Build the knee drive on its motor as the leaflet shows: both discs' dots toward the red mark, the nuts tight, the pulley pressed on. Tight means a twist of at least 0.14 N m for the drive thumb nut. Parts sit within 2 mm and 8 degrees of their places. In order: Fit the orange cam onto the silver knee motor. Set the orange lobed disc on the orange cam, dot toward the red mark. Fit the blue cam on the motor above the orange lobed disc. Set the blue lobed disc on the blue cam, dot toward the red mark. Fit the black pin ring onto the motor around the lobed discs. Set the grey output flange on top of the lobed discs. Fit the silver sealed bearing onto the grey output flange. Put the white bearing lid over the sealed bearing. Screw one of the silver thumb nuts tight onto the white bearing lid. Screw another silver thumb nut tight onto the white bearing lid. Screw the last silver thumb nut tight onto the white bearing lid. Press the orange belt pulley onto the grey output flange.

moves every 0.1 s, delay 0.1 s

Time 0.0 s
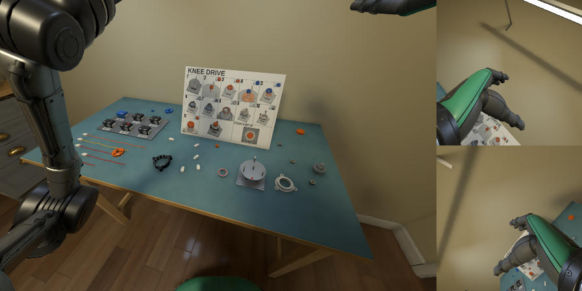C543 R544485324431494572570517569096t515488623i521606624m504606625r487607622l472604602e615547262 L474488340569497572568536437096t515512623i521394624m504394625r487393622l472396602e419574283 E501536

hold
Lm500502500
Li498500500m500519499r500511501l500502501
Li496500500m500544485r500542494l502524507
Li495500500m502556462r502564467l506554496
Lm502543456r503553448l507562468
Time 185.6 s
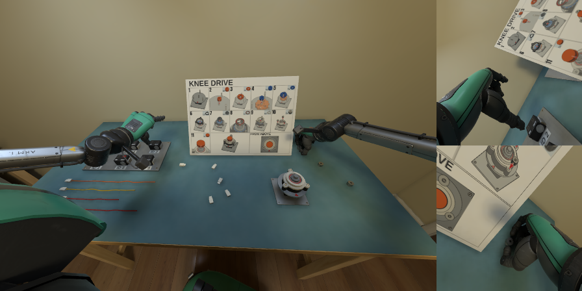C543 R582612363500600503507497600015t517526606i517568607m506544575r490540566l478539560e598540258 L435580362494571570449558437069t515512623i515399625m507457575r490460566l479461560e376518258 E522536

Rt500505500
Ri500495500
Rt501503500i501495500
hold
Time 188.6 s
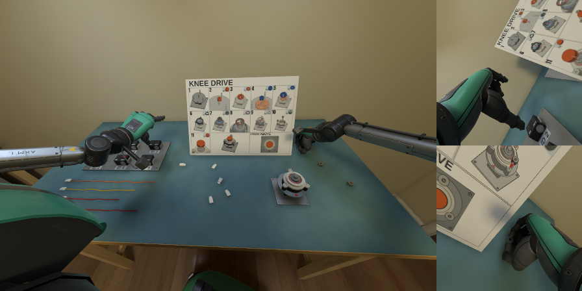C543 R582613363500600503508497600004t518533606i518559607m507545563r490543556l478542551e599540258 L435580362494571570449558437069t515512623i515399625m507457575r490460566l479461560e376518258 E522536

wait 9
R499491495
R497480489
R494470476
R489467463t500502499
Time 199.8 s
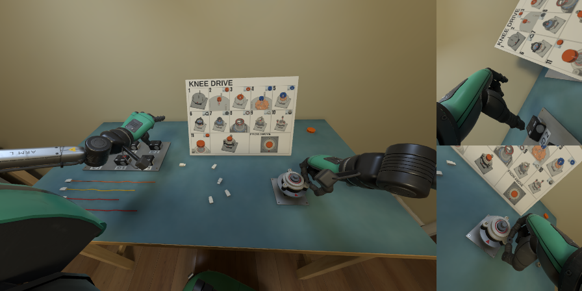C542 R561595308500600499489501599004t517533605i519560606m507544569r490541562l479540555e619528223 L435580362494571570449558437069t515512623i515399625m507457575r490460566l479461560e376518259 E522536

R499499500501557499500t502510496i501491497m500500497r500501497l500501498
R499500501501558499500m500500497l500501498e474501552
R500500501500558499500t502510495i501491496m500501497r500501498l500501498
R499500501499558499500e467501546
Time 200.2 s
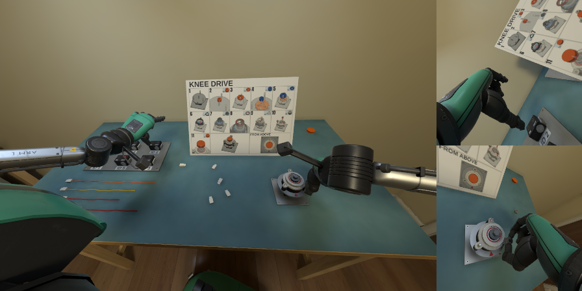C542 R561596308499600500561500579004t517533606i519559607m507544565r490542558l478541553e612528241 L435580362494571570449558437069t515512623i515399625m507457575r490460566l479461560e376518259 E522536

R499500501499550499500e469490536
R500499501500528499500
R501499502500509499500
hold
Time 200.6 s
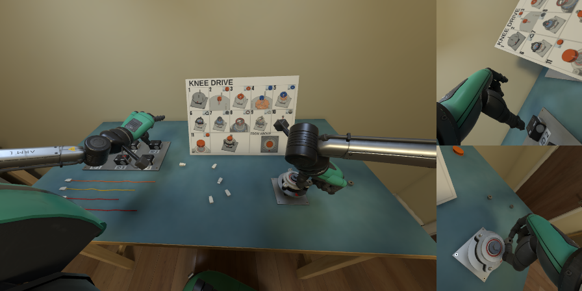C543 R560595307500600500599500515004t516533606i518559607m507545563r490543557l478542551e602526255 L435580362494571570449558437069t515512623i515399625m507457575r490460566l479461560e376517258 E522536

hold
Rt503509495i501493496r500501499
hold
R501500502500501500500
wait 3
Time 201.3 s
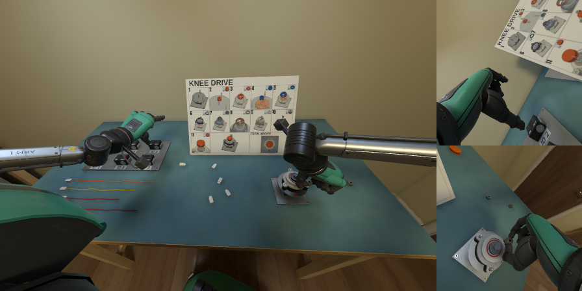C543 R560595307500600500599500514004t516533606i518559607m507545563r490544556l478542551e601526255 L435579362494571570449558437069t515512623i515399625m507457575r490460566l479461560e376517258 E522536

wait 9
Rt504509495
hold
hold
hold
hold
hold
hold
hold
hold
R501499501500502500500t503507497i501495498e498495501
R501499501500500500500t501502499i500498499e498489500
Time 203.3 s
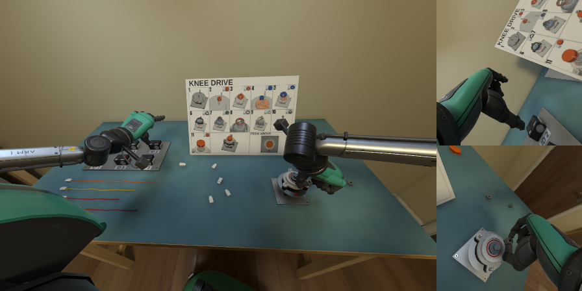C543 R560595307500600500599500514004t516533606i518559607m507545563r490544556l478542551e601526255 L435579362494571570449558437069t515512623i515399625m507457575r490460566l479461560e376517258 E522536

R502499502500479500500t500499500i500501500e507484489
R503500502500456500500t500498500i500501500
R504500502500444501500t500498500i500502500
R504500502500442501500
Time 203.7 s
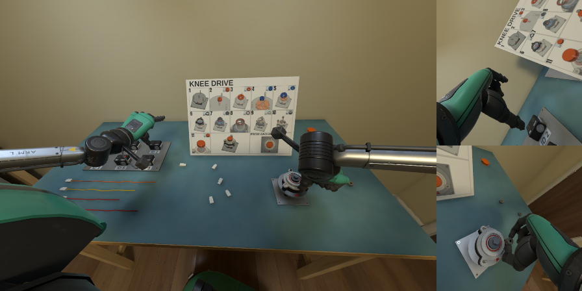C543 R561595307500600500585500552007t516531607i518561608m507545563r490544556l478542551e605522250 L435580362494571570449558437069t515512623i515399625m507457575r490460566l479461560e377518258 E522536

R502499502500441501500e530501448
R501499502501441501500
R501499502501446501500t499500499
R501500501501451501500e511501469
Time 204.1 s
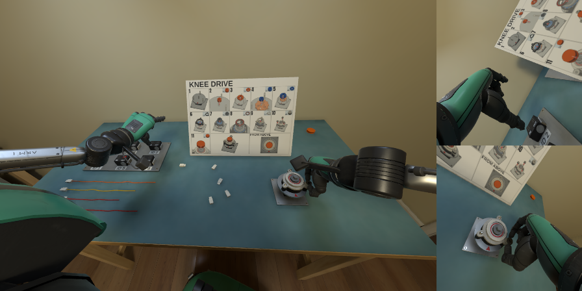C542 R561596308500600498527501596008t517530607i518562608m507545563r490544556l478542551e616523231 L435580362494571570449558437069t515512623i515399625m507457575r490460566l479461560e376518259 E522536

R501499502501463501500t501501499m500499511r500497510l501497509
R501498502t502506498i501495498m500499510r500497509l501497508
R500499500501506501500t503515494i502488494m500499506r500498505l501499504
R499500499500529500500t503521489i504481489m500500497r500501498l500501498
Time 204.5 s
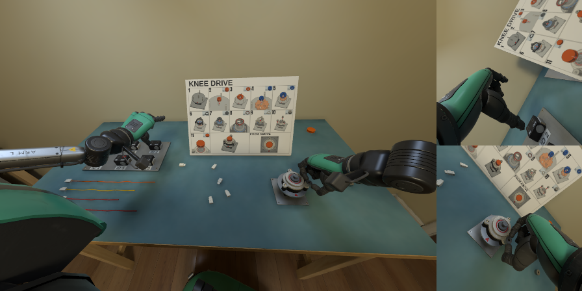C543 R561595309500600499477501597005t517532606i519560607m507543572r490541564l479539558e619522222 L435580362494571570449558437069t515512623i515399625m507457575r490460566l479461560e376518258 E522536

R499499499500544500500t503521488m500500497r500500497l501500497
R499499499501553499500m500500497r500500497l500500498
R499500500501557499500t504520488m500500497r499500497l500501498
R499500500500558499500t504517490i503485491l500501498e473499552
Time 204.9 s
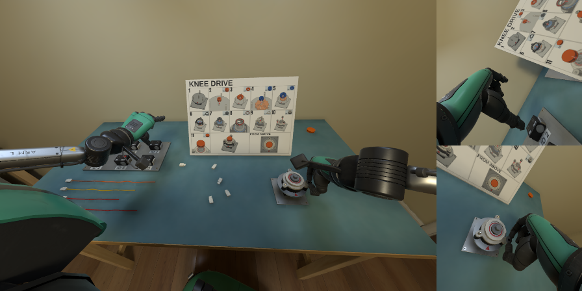C542 R561595308500600500540501592003t516534606i518559607m507543568r490541561l479540555e617523230 L435580362494571570449558437069t515512623i515399625m507457575r490460566l479461560e376518259 E522536

R499500501500558499500t504515491i503487492m500500497r500501497l500501498
R498500501500558498500t503513493i502489494m500500497l500501498e469506546
R498499502500553498500t503509496i501493496m500500498l500500499e470504538
R499499502500534499500t501503499i501498499m500500501r500500501l500500501e478496523
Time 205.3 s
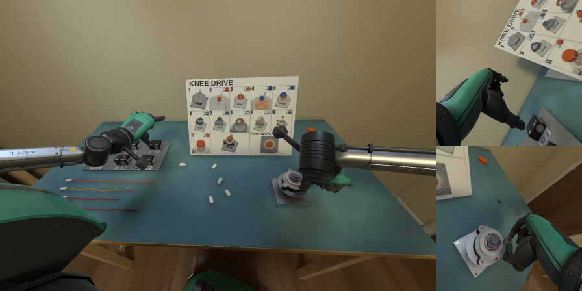C542 R561595307499600500591501541003t515533606i518559607m507543565r490542558l478541553e606524250 L435580362494571570449558437069t515512623i515399625m507457575r490460566l479461560e376518259 E522536

R501499503500509499500t501499500i501500500e489487508
R502500503500478500500t501498500i500501500e505483490
R503500504500454500500t502497501i500502500
R503499503500444501500t501498500
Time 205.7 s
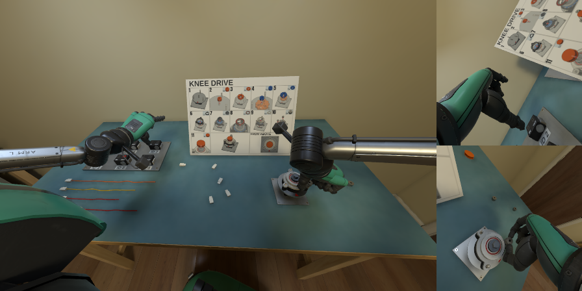C543 R561595307500600500596500527005t514532607i519560608m507543566r490542559l478541554e602520253 L435580362494571570449558437069t515512623i515399625m507457575r490460566l479461560e376518259 E522536

R503500502500442501500i500502500
R502500502500441501500t500500499
R501500502501442501500t500500499e524504451
R501500502501448501500
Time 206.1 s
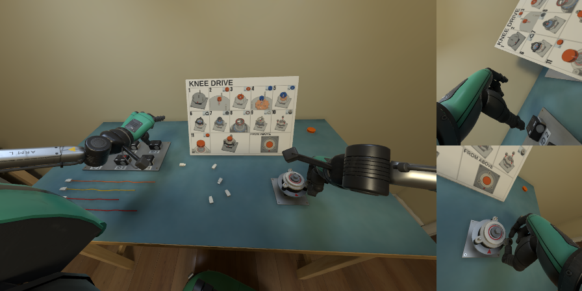C543 R561595308500600498534501594008t516530607i519562608m507543566r490542559l478541554e614520235 L435580362494571570449558437069t515512623i515399625m507457575r490460566l479461560e376518259 E522536

R500499501501453501500
R501500501501465501500t502500500m499500508r500499507l501498506
R501499502t502506498i500495498m499500507r500499506l501498505e501497493
R500500500500506501500t503514494i502487494m500500503r500500503l501499502e501503501
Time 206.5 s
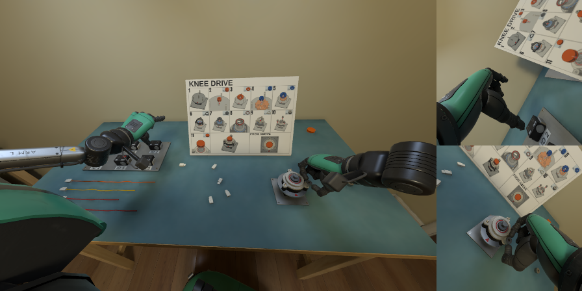C543 R561595309501600500476500597008t517530606i518562608m506543570r490541562l479540557e619521222 L435580362494571570449558437069t515512623i515399625m507457575r490460566l479461560e376518259 E522536

R499500499499529500500t503522489i504481488m500500497r500500497l500500497e501517507
R499499498500545500500t503522488i504482488r500500497l501500497
R499499499501553500500t504522487i504481488m500500497r500500497l501501498
R499499499501557499500t504521488m500500497r500500497l501501498
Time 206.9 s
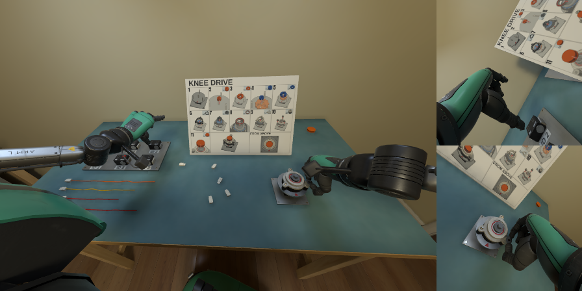C543 R561595308499600499521501598003t516533606i518559607m506543569r490541561l479539555e618525226 L435579362494571570449558437069t515512623i515399625m507457575r490460566l479461560e376517258 E522536

R499500500500558499500t504519489i504483489m500500497l500500498e474499552
R498500501500558499500t503516490i503485490m500500497r500501497l500500498e467495553
R498500501500558498500t503514492i502487492m500500497l500500498
R498500501499553498500t503512494i502490494m500501498r499501498e468497539
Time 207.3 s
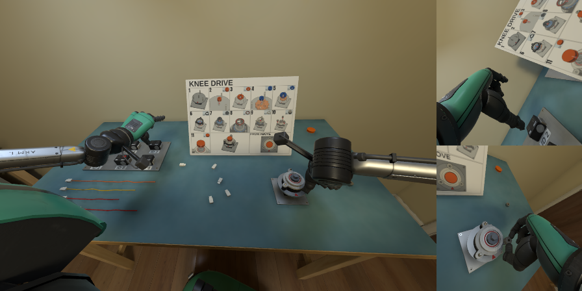C542 R561595307499600500586501551003t515533606i519559607m506543565r491541558l479540553e609525245 L435580362494571570449558437069t515512623i515399625m507457575r490460566l479461560e376518259 E522536

R499499503500533499500t504510495i498491495m500501498r499501498l500501499
R499499504t507508496l500501499
Rt508507496i499493496m500501499r500501499
Rt506506497i501495497r500501499l500501499
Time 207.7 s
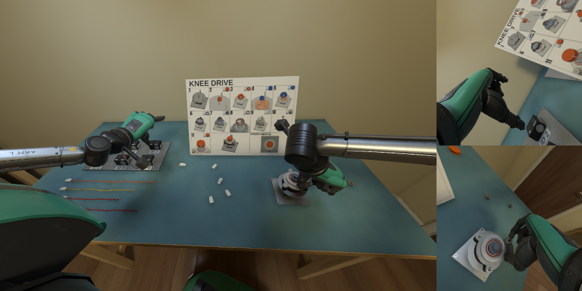C543 R561595307500600500599500514003t514534606i518559608m506544563r490542556l478541552e601524255 L435580362494571570449558437069t515512623i515399625m507457575r490460566l479461560e377518258 E522536

Rt505505497i501496498
Rt503504497
hold
R501500503500501500500t503505497
Rt503506497i501495497
Ri501494497
hold
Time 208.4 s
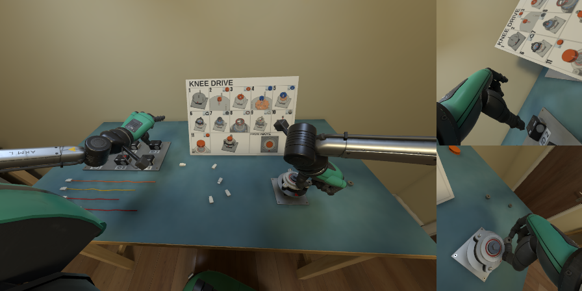C542 R560595307500600500599500514004t517533606i518559608m506545563r490543556l478542551e601524255 L435580362494571570449558437069t515512623i515399625m507457575r490460566l479461560e376518259 E522536

Rt503507496
Ri501493496
hold
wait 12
R500500501500500500500
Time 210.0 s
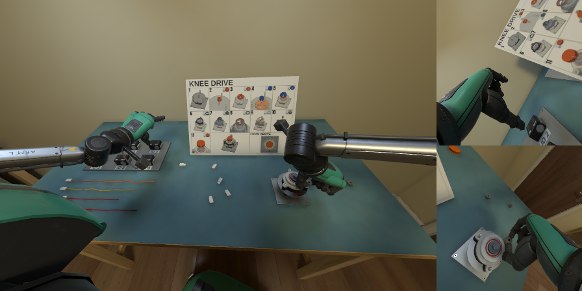C542 R560595307500600500599500514004t517533606i518559607m506545563r490543556l478542551e601524255 L435580362494571570449558437069t515512623i515399625m507457575r490460566l479461560e376518259 E522536

hold
hold
hold
R500500500500500500500
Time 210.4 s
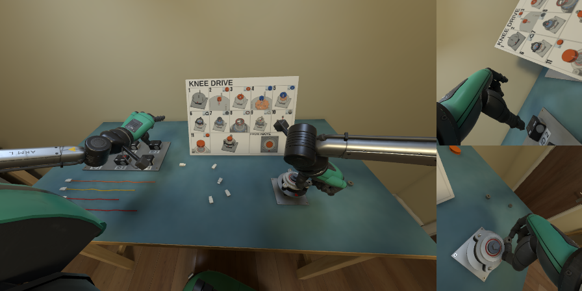C543 R560595306500600500599500515004t518533606i518559607m506545563r490543556l478542551e601524255 L435580362494571570449558437069t515512623i515399625m507457575r490460566l479461560e376518259 E522536

hold
hold
hold
R500500500
hold
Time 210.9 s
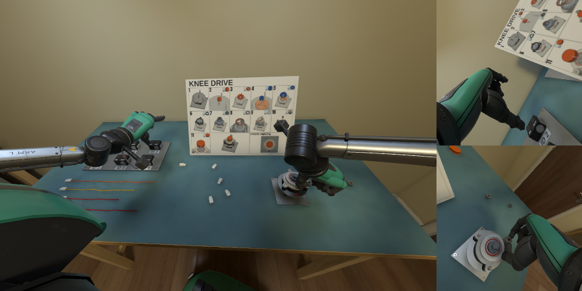C543 R560595306500600500599500515004t518533606i518559607m506545563r490543556l478542551e601524255 L435580362494571570449558437069t515512623i515399625m507457575r490460566l479461560e376518258 E522536

hold
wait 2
R501499502500502500500t501504498i501496498
R501499504500500500500t499500500i500499500e497490501
R502499505500479500500t500499500i500501500e504482491
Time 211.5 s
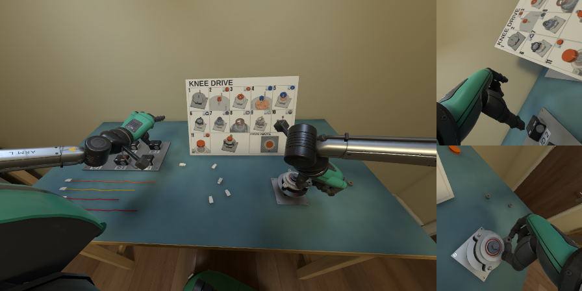C543 R560595306500600500599500514004t518533606i518559607m506545563r490543556l478542551e601525255 L435580362494571570449558437069t515512623i515399625m507457575r490460566l479461560e376518259 E522536

R503499505500456501500t501498500i500502500e521487473
R504499503500444501500
R504500502500441501500t501499499
R503499502500441501500e530502448
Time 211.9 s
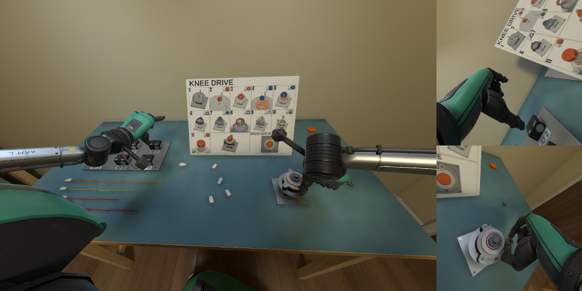C543 R561595307500600499579501561008t519531607i518561607m506545563r490543556l478542551e608520246 L435580362494571570449558437069t515512623i515399625m507457575r490460566l479461560e377517258 E522536

R502500502500442501500
R501499502501446501500e518503458
R501500502501452501500
R501499502501462501500t498501500m500499512r500497510l501497509
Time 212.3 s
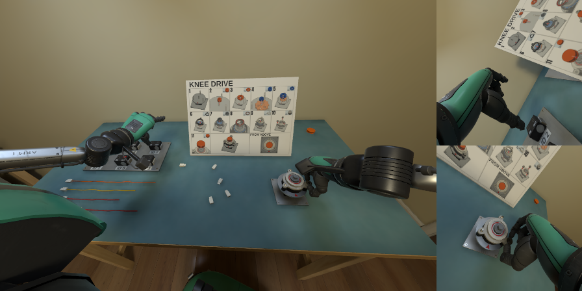C542 R561596308500600498518502598008t519530606i518561607m506545563r490543556l478542551e617522227 L435580362494571570449558437069t515512623i515399625m507457575r490460566l479461560e376518259 E522536

Rt499508497i501493497m500499510r500498509l501498508
R500499500501503501500t501516492i503486492m500499506r500499505l501499504
R500500499500527500500t502523487i504480487m500500497r500501498l500501498e500515507
R499499499500544500500t503519490i503484490m500500497
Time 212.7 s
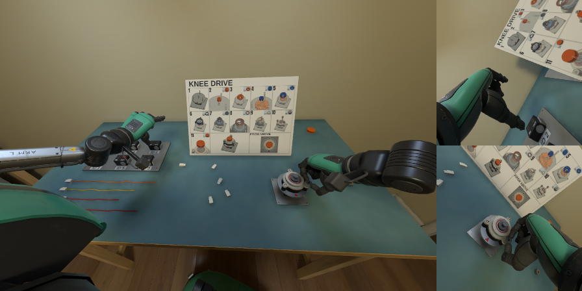C543 R561595309500600499479501598004t518532606i519559606m506544572r490541564l479539558e619522222 L435580362494571570449558437069t515512623i515399625m507457575r490460566l479461560e376518259 E522536

R499499499501553500500t504520490i502483490m500500497r500500497l500500498
R499499500501556499500t504519490m500500497r500500497l501501498
R499499500501558499500t503517490i503485491l501501498
R499500501500558499500t504515491i503488492m500500497r500501497l500501498e468496552
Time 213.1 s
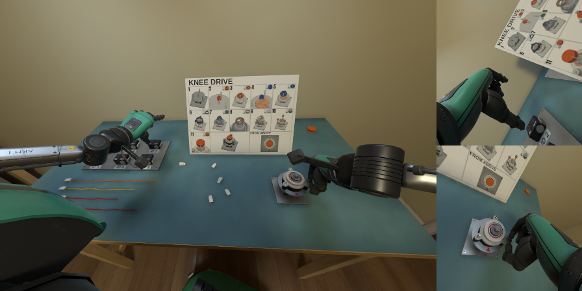C543 R561594307499600499548501588003t516533607i518558607m506543568r490541560l479540555e615525234 L435579362494571570449558437069t515512623i515399625m507457575r490460566l479461560e376517258 E522536

R499500501500558499500t503512493i502490494m500500497l500500498
R498499502500554498500t503508496i500493496m500500498e467496540
R498499503500536498500t502503498i498497498m500500501r500500501l501500500e474491527
R500499503500513499500t500499500i499500500m500500502l500500501e487484510
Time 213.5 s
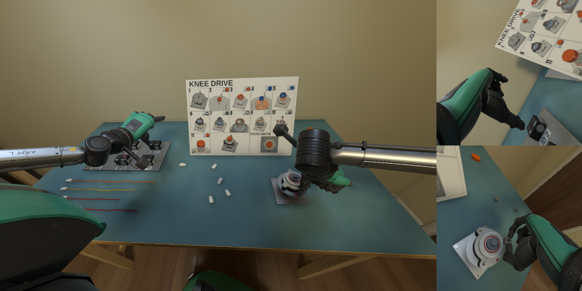C542 R561595307499600500594501534003t515533607i521559608m506544564r490542557l479541552e603525253 L435580362494571570449558437069t515512623i515399625m507457575r490460566l479461560e376518259 E522536

R502499504500481500500t501498500i500501500r500499501e504481491
R503500504500456500500t501497501i500502500l500500501e521490474
R503500503500444500500t501498500i500502500e531498461
R503500502500441501500t501499499
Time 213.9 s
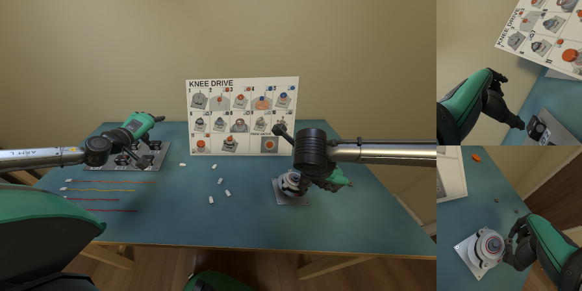C543 R561595308500600500590500543006t515531607i519560608m506544566r490541558l478541553e604519250 L435580362494571570449558437069t515512623i515399625m507457575r490460566l479461560e376518259 E522536

R502499502500441501500e530500449
R502499502500442501500t500500499
R501499502501447501500
R501499501501452501500e511502469 Le500500501
